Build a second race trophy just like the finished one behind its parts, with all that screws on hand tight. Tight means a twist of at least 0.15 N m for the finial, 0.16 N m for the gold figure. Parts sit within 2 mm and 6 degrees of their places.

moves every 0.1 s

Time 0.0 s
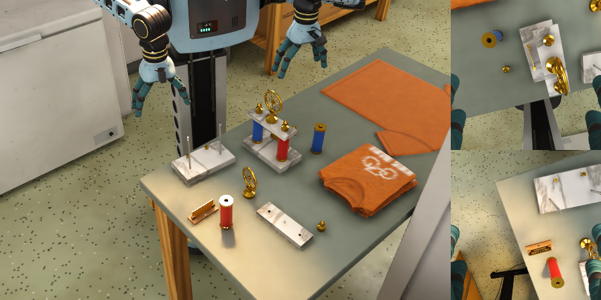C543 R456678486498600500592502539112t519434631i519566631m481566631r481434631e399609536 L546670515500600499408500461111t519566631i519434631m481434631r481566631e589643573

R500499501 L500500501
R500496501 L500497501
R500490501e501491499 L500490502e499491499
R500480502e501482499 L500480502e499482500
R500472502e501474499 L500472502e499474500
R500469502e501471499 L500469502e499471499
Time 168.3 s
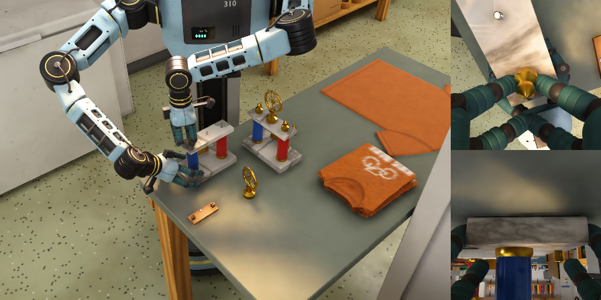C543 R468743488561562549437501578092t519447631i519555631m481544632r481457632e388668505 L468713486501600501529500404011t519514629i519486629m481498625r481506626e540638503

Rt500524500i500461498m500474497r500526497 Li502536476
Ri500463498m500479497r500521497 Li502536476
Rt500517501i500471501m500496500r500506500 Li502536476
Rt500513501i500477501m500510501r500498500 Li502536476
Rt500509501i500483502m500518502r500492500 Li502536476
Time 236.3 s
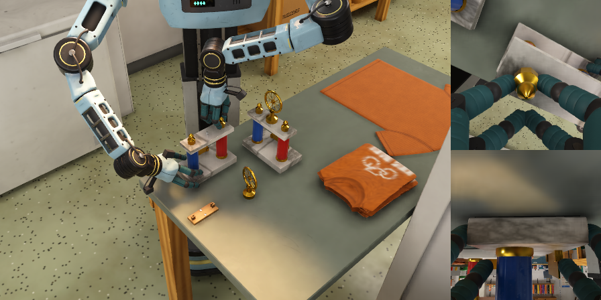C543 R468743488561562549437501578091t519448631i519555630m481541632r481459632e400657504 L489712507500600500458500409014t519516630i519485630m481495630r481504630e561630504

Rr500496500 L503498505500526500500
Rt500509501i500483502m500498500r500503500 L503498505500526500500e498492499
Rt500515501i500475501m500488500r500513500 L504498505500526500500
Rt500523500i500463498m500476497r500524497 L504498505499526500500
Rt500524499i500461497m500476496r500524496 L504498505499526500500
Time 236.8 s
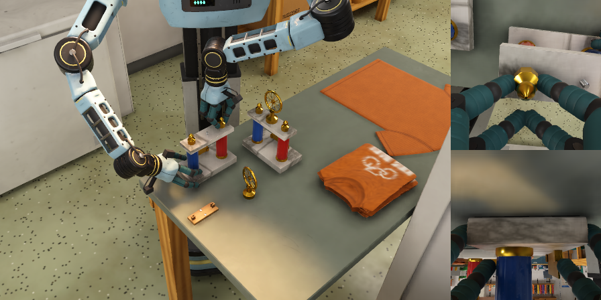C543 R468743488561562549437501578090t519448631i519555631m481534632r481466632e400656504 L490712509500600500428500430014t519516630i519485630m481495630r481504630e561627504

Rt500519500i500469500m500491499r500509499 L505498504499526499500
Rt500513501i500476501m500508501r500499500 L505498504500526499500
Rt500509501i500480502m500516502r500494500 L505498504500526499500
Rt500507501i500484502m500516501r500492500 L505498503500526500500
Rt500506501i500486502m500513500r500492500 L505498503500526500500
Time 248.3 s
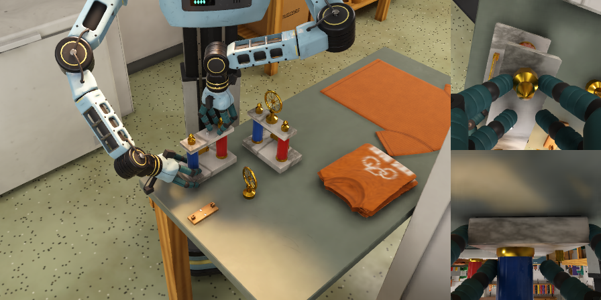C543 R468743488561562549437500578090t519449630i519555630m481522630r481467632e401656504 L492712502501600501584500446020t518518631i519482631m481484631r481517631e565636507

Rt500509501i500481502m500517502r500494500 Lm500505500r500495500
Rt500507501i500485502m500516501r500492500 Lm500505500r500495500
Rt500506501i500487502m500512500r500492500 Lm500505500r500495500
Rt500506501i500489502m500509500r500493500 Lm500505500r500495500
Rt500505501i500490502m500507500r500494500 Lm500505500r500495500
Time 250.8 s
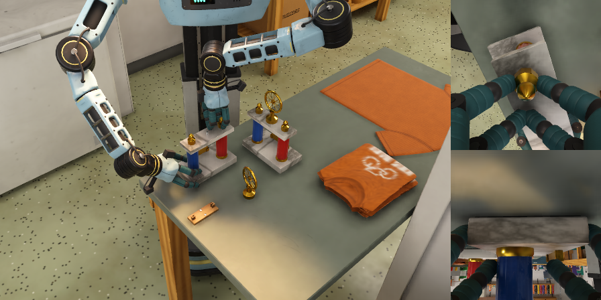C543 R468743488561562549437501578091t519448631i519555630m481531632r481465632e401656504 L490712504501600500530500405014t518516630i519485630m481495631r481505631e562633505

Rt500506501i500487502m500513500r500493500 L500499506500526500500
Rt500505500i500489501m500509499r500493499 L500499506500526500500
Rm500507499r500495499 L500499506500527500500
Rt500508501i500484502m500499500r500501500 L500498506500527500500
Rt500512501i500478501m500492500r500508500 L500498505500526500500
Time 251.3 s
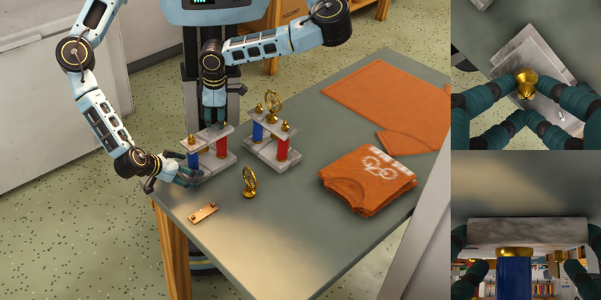C543 R468743488561562549437501578091t519447630i519555630m481544632r481456632e401656504 L489712506501600500494500400014t518516630i519485630m481495631r481505631e561631505

L501498505500526500500
Rt500511501i500481502m500495500r500505500 L501498505500526500500
Rt500509501i500485502m500502500r500498500 L502498505500526500500
Rt500507501i500487502m500506500r500494500 L502499505500526500500
Rt500506501i500489502m500508500r500493500 L502499505500526500500
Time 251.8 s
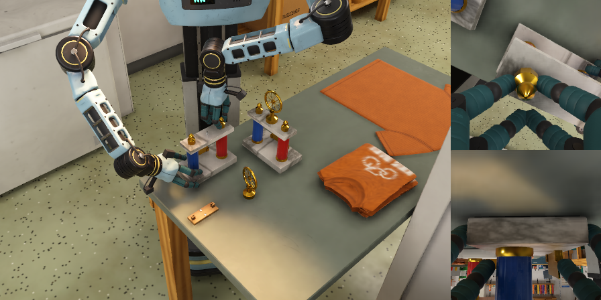C543 R468743488561562549437501578091t519448630i519555630m481540632r481461632e401656504 L489712507501600500459500409014t518515630i519485630m481495631r481505631e561630504

Rt500505501i500490502m500507500r500493500 L502499505500526500500
Rm500505500 L503499505500526500500
Rt500508501i500485502m500498500r500501500 L503498505500526500500
Rt500513501i500477501m500490500r500510500 L503498505500526500500
Rt500520500i500466499m500479498r500521498 L503499505500526500500
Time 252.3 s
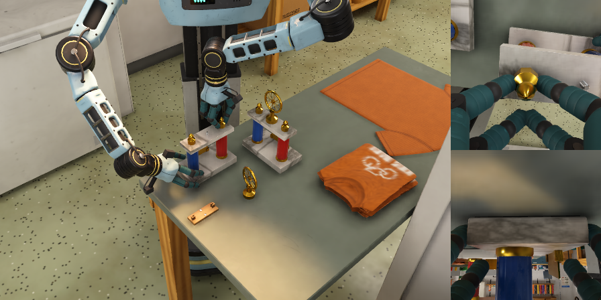C543 R468743488561562549437501577091t519448631i519555630m481543632r481458632e401656504 L490712509501600500429500430014t518515630i519485630m481495631r481505631e561628504

Rt500522500i500463498m500477497r500523497 L504499504499526500500e500491499
Rt500517500i500471500m500491499r500510499 L504499504499526500500
Rt500512501i500477501m500505501r500499500 L504499504500526500500
Rt500509501i500481502m500514502r500494501 L505499504500526500500
Rt500507501i500484502m500515501r500492500 L505498503500526500500
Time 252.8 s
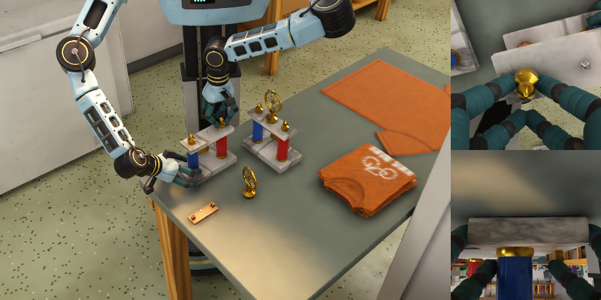C543 R468743488561562549437501578091t519449630i519555630m481532632r481465632e402656504 L491712510500600500408500460014t518515630i519485630m481495631r481505631e561625504

Rt500506501i500487502m500512500r500492500 L505498503500527500500
Rt500505501i500489502m500509500r500493500 L505498502500527500500
Rt500505501i500490502m500507500r500494500 L505498502500526500500
Ri500489502m500503500r500497500 L505498502500526500500
Rt500510501i500482502m500495500r500505500 L505499502499526500500
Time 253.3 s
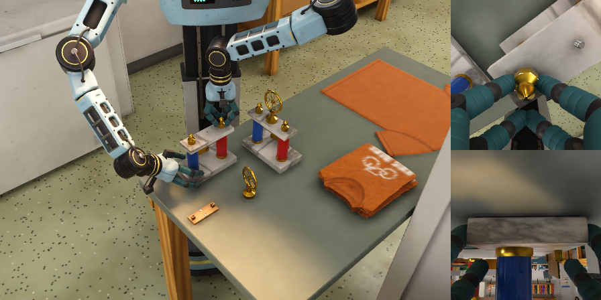C543 R468743488561562549437501578092t519447631i519555630m481545632r481455632e401656504 L493712511500600500400500496014t518516630i519485630m481495631r481505631e562623504

Rt500517500i500472500m500484499r500516499 L505499502499526500500
Rt500525500i500460498m500473497r500527497 L505498501499526500500
Rt500522500i500464499m500480498r500520498 L505498501500526500500
Rt500516501i500472501m500497500r500504500 L505498500500526500500
Rt500512501i500478501m500511502r500497500 L505498500500526500500
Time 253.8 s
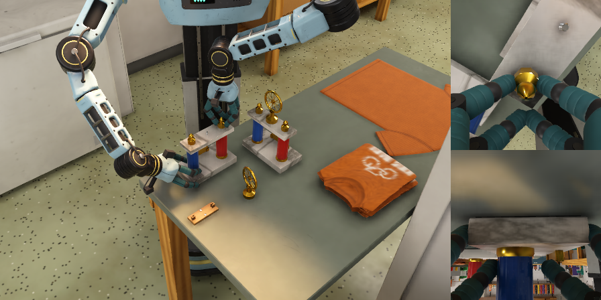C543 R468743488561562549437500578090t519449631i519555630m481523630r481467632e402656504 L495712511500600499405500532014t518516630i519485630m481495631r481505631e562621504

Rt500509501i500482502m500517502r500494500 L505498500500526500500
Rt500507501i500485502m500515501r500492500 L504498499500526500500
Rt500506501i500487502m500512500r500492500 L504498499500526500500
Rt500505501i500489502m500509500r500493500 L504498499500526501500
Ri500490501m500506499 L504498499500526501500
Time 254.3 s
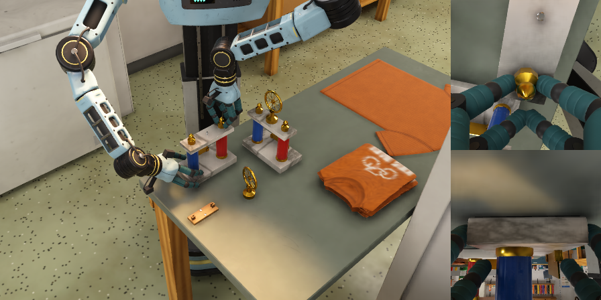C543 R468743488561562549437501578092t519448631i519555630m481543632r481457632e401656504 L496712510500600500423500563014t518515630i519485630m481495631r481505631e563619504

Rt500508501i500484502m500499500r500502500 L504498499499526501500
Rt500515501i500475501m500488500r500513500 L503498498499526500500
Rt500523499i500462498m500475497r500525497 L503498498499526500500
Rt500525499i500459497m500474496r500525496 L503498497500526500500
Rt500519500i500468500m500490499r500510499 L503498497500526500500
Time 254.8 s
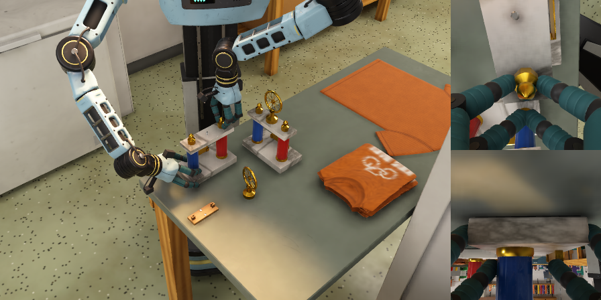C543 R468743488561562549437501578089t519449631i519555630m481525630r481467632e402656504 L498712509500600500450500587014t518516630i519485630m481495631r481505631e563617504

Rt500513501i500475501m500507501r500501500 L502498497500527500500
Rt500510501i500480502m500517503r500495500 L502498497500526501500
Rt500508501i500483502m500517502r500492500 L502498497500526501500
Rt500507501i500486502m500514501r500492500 L502498497500526501500
Rt500505501i500488502m500510500r500493500 L502498497500526500500
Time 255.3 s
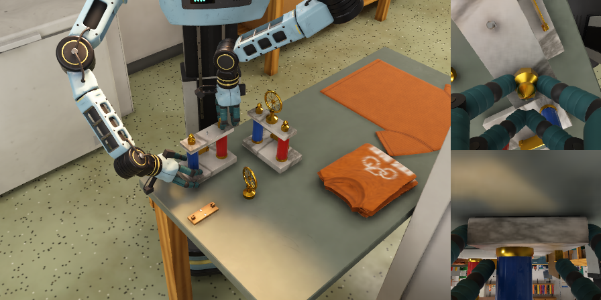C543 R468743488561562549437501578091t519448631i519555630m481538633r481461632e402656504 L499712508499600500485500599014t518516630i519485630m481495631r481505631e563616504

Ri500490501m500508499r500494499 L501498498499526500500
Ri500487502m500503500r500497500 L501498498500526500500
Rt500511501i500480502m500494500r500506500 L500498497500526501500
Rt500518500i500471500m500483499r500517499 L500498497500526501500
Rt500524500i500461498m500474497r500526497 L499498498500526501500e497494500
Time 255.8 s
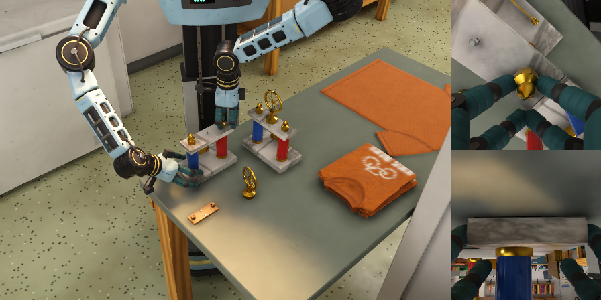C543 R468743488561562549437501578090t519448631i519555630m481538632r481462632e401656504 L499712506500600500521500598014t518516630i519485630m481495631r481505631e562615504

Rt500521500i500466499m500484498r500516498 L499498498500526500500
Rt500515501i500474501m500501500r500502500 L499498497500526500500
Rt500511501i500479502m500513502r500496501 L499498498500526500500
Rt500508501i500483502m500516502r500493501 L499498498500526501500
Rt500507501i500486502m500514501r500492500 L499498498500526501500
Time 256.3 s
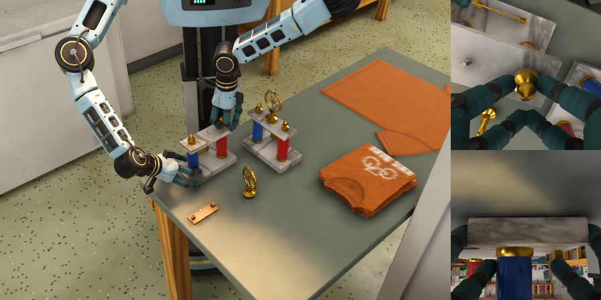C543 R468743488561562549437501578091t519448631i519555630m481534632r481464632e401656504 L498712504500600501555500584014t518516630i519485630m481495631r481505631e561613504

Rt500506501i500488502m500511500r500493500 L498498498500527500500
Rt500505500i500490501m500508499r500494499 L498498498500527500500
Rt500507501i500486502m500502500r500498500 L498498499500526500500
Rt500512501i500478502m500493500r500507500 L498498499500525500500
Rt500518501i500470501m500483499r500517499 L498498499500523500500
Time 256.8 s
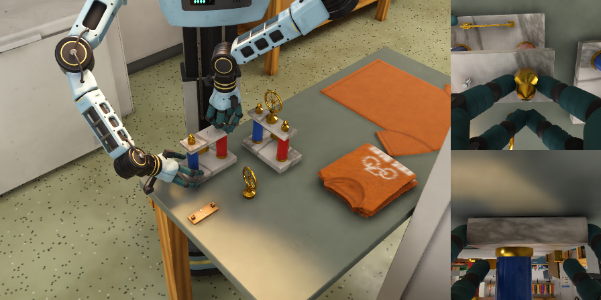C543 R468743488561562549437501578091t519448631i519555630m481543632r481458632e401656504 L497712503500600501581500558014t518516630i519485630m481495631r481505631e559613503

Rt500520500i500467499m500481498r500519498 L499498500500517500500
Rt500516501i500473501m500492499r500508499
Rt500512501i500479501m500504500r500499500
Rt500509501i500483502m500511501r500494500
Rt500507501i500486502m500513501r500492500
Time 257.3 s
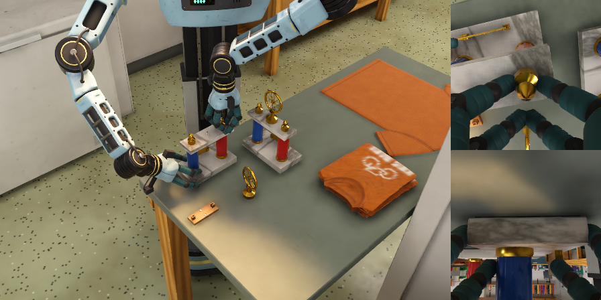C543 R468743488561562549437500578090t519448631i519555630m481531632r481465632e401656504 L497712502500600501589500546014t518516630i519485630m481495631r481505631e559613503

Rt500506501i500488502m500511500r500492500
Rt500505501i500489502m500509500r500493500
hold
Rt500508501i500484502m500499500r500502500 L501497502
Rt500514501i500476501m500488500r500512500
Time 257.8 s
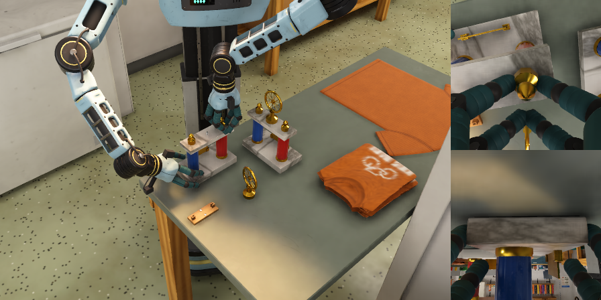C543 R468743488561562549437501578091t519447631i519555631m481545632r481456632e401656504 L497712502500600500589500546014t518516630i519485630m481495631r481505631e559613503

Rt500523500i500464499m500476498r500524498
Rt500526499i500459497m500473496r500526496
Rt500520500i500467499m500489498r500511498 L502497501
Rt500514501i500475501m500506501r500501500
Rt500510501i500479501m500516502r500495500
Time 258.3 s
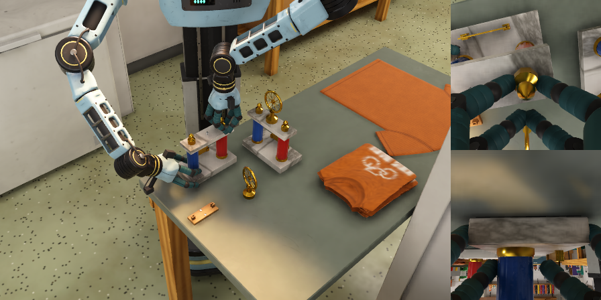C543 R468743488561562549437500578090t519449631i519556630m481523630r481467632e401656504 L497712502500600500589500546014t518515630i519485630m481495631r481505631e559613503

Rt500507501i500484502m500519502r500491500 L501497502500503501500
Rt500506501i500487502m500515501r500491500 L500497501500508501500i500530482
Rt500505501i500489502m500511500r500492500 L499496501500513501500
Ri500490501m500508499r500494499 L498496500501517500500
Rt500508501i500485502m500501500r500501500 L498496500501519500500
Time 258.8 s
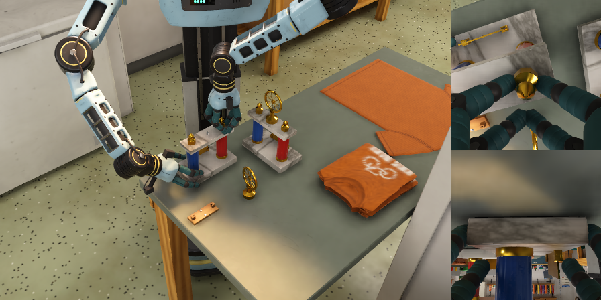C543 R468743488561562549437501578092t519447631i519555630m481544632r481456632e401656504 L497712502500600500594500535015t518516630i519485630m481495631r481505631e559613503

Rt500513501i500477501m500491500r500510500 L498497501501519500500
Rt500520501i500467500m500479499r500521499 L499497501500516500500t500490496i500518492m500518490r500483490
Rt500522500i500464499m500478498r500522498 L500497501500511500500t500499499i500502499m500502499r500498499
Rt500518500i500471500m500491499r500509499 Lt500502500i500498500m500498500r500502500
Rt500513500i500477501m500505500r500499500 Lt500504500i500496500m500496500r500504500
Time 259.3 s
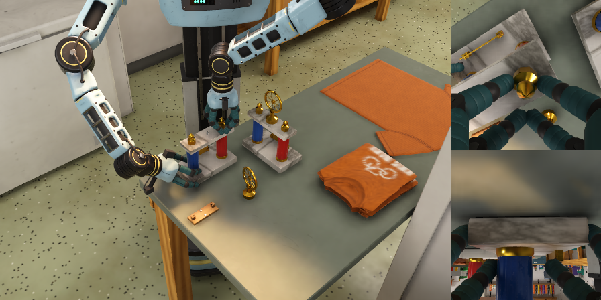C543 R468743488561562549437501578090t519449631i519555630m481525631r481467632e401656504 L496712502500600501599500516018t518517630i519482631m481494631r481507631e558613503

Rt500509501i500482502m500513501r500495500 Lt500509501i500492500m500487500r500513500
Rt500507501i500485502m500515501r500492500 Lt500510501i500490500m500484500r500516500
Rt500506501i500487502m500512500r500492500 Lt500504501i500495500m500486500
Rt500506501i500489502m500510500r500493500 Lt500499500i500499500
Rt500505501i500490502m500507500r500494500 L500499503500498500500i500502500
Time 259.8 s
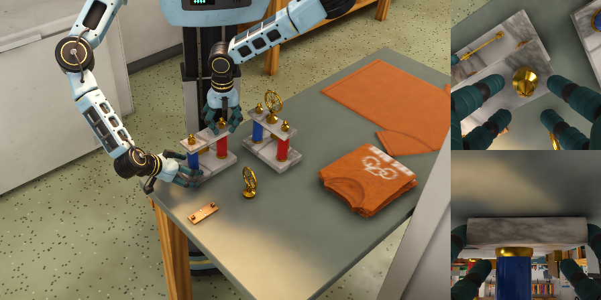C543 R468743488561562549437501578091t519447631i519555630m481542632r481458632e401656504 L496712502500600501599500516035t518525631i519474631m481478631r481523631e558613503

Rt500507501i500486502m500501500r500499500 L500498507500496500500
Rt500512501i500479501m500492500r500508500 L499498512500491500500
Rt500519501i500469500m500481499r500519499 L498497515500485501500
Rt500526499i500459497m500472496r500528496 L498498514500473501500
Rt500522500i500466499m500484498r500516498 L499498510500457500500e499499500
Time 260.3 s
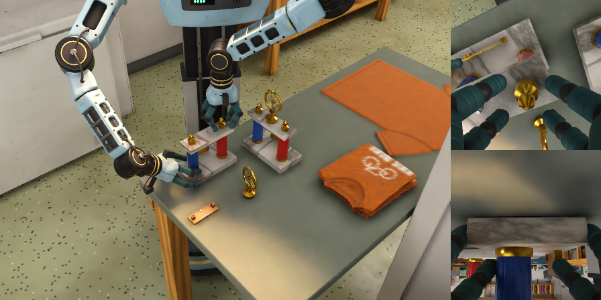C543 R468743488561562549437501578090t519449631i519555631m481529631r481466632e401656504 L495711505500600501595500530032t518524631i519476631m481476631r481524631e558612503

Rt500516500i500474500m500501500r500503499 L500499505500442500500
Rt500511501i500479501m500514502r500496500 L501500503500434500500
Rt500508501i500482502m500517502r500493500 L500500502500431500500
Rt500507501i500486502m500515501r500492500 L501500502500430500500
Rt500506501i500488502m500512500r500493500 L501500501500429500500
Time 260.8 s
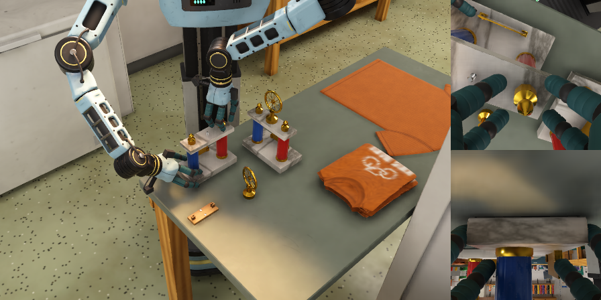C543 R468743488561562549437501578091t519448631i519555630m481537632r481461632e401656504 L494711507499600501539500592032t518524631i519476631m481476631r481524631e558614503

Rt500505501i500490502m500509500r500494500 L501500501500429500500
Rr500495500 L501500501499429500500
Rt500508501i500485502m500499500r500501500 L501499501499429500500e503505500
Rt500514501i500477501m500489500r500511500 L501499501499429500500
Rt500522500i500465499m500476498r500523498 L501500501500429500500
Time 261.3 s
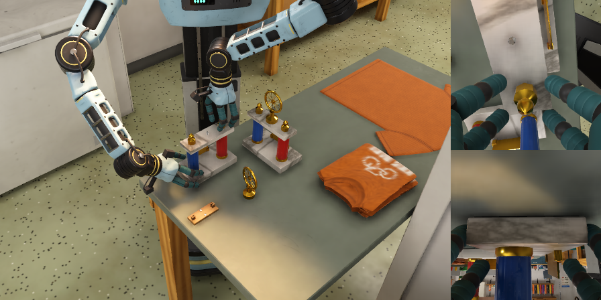C543 R468743488561562549437501578091t519448631i519555631m481542632r481459632e401656504 L494711507500600500444500583032t518524631i519476631m481476631r481524631e560616503

Rt500527499i500458496m500472495r500528495 L501500501500430500500
Rt500521500i500466499m500487498r500513498 L501500502500430500500e504507501
Rt500515501i500474501m500505501r500502500e499502500 L500500502499430500500
Rt500510501i500479502m500516503r500496501 L500499502499429500500e504507501
Rt500508501i500483502m500518502r500493500 L500500502500429500500
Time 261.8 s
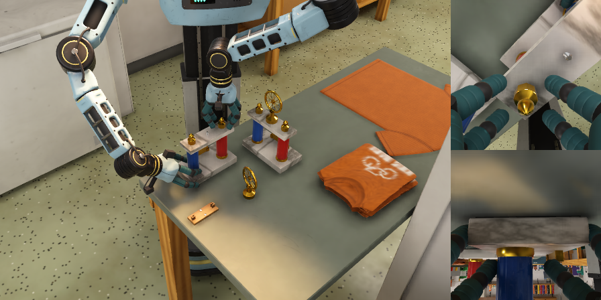C543 R468743488561562549437500578090t519449631i519556630m481525631r481466632e401656504 L493711506500600499400500510032t518524631i519476631m481476631r481524631e561620503

Rt500507501i500486502m500515501r500492500 L501499501500429500500
Rt500506501i500488502m500511500r500493500 L501500501500429500500e505508501
Rt500505500i500490501m500508499r500493499 L501500501500430500500
Rt500506501i500488502m500504500r500497500 L501500501500430500500
Rt500510501i500481502m500496500r500505500 L501499501500430500500
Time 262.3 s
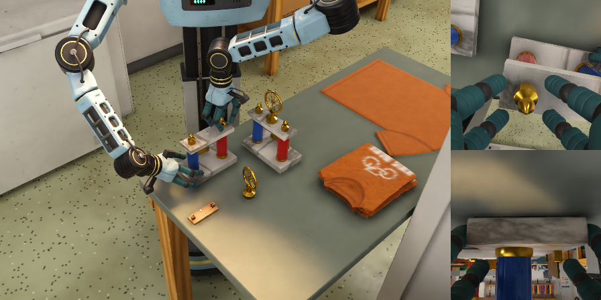C543 R468743488561562549437501578092t519447630i519555630m481544632r481456632e401656504 L493711506501600500445500417032t518524631i519476631m481476631r481524631e563623504

Rt500516501i500474501m500487500r500513500 L502499501500429500500
Rt500520500i500468499m500481498r500519498 L501500502500429500500
Rt500517501i500472500m500488499r500512499 L501500501500429500500e504510502
Rt500513501i500478501m500501500r500501500 L500500501500429500500
Rt500510501i500482501m500509501r500495500 L500500499500436500500
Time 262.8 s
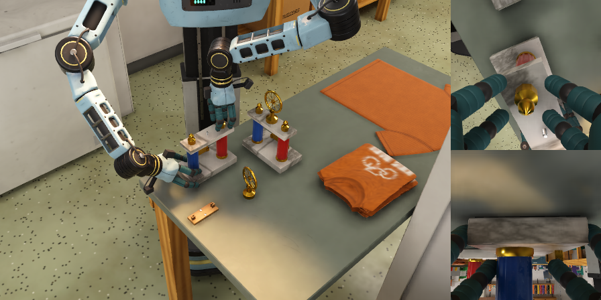C543 R468743488561562549437500578090t519448630i519555630m481529631r481466632e401656504 L494711505501600500539500408032t518524631i519476631m481476631r481524631e565628505

Rt500508501i500485502m500512501r500492500 L497500496500449500500
Rt500507501i500488502m500511500r500492500 L495501492500464500500t500499500i500503499m500504499r500496499
Rt500506501i500489502m500509500r500493500 L493502490500477500500t500494498i500510497m500511497r500489497
Rt500505501i500490501m500507499r500494500 L494502492500487500500t500498500i500504499m500504499r500496499
Rt500506501i500488502m500502500r500498500 L496501495t500501501i500499501m500498501r500502501
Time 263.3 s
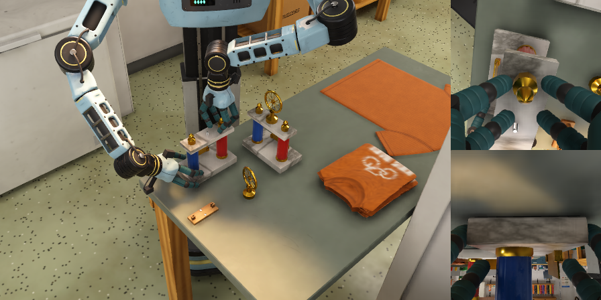C543 R468743488561562549437501578092t519447630i519555630m481544632r481456632e401656504 L493712503501600501580500440022t518520630i519481629m481483630r481517630e564631505

Rt500511501i500481501m500494500r500506500 Li500496502
Rt500517500i500472500m500484499r500517499 L500499500499499500500
Rt500524500i500462498m500475497r500525497 L501499501
Rt500520501i500469500m500485499r500515499
Rt500514501i500476501m500501500r500502500
